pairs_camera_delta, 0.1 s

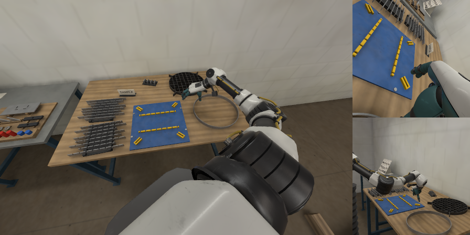R 105 -128 800, -11 48 87, -99 -11 -6, 96, tips 15 -12 123, 23 106 124, 6 106 125, -10 40 66, -21 39 60. Base. Head -38 52. Camera 698, 0 -61 -79

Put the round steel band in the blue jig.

position x=+7 y=+7 z=-14 rotation rx=-2.0 ry=-1.8 rz=-6.7 thumb thumb_x=+0 thumb_y=+0 thumb_z=+0 index index_x=-1 index_y=+0 index_z=+0 middle middle_x=-1 middle_y=+0 middle_z=+0 ring ring_x=+0 ring_y=+0 ring_z=+0 little little_x=+0 little_y=+0 little_z=+0 | base forward=+0 left=+0 turn_left=+0.0
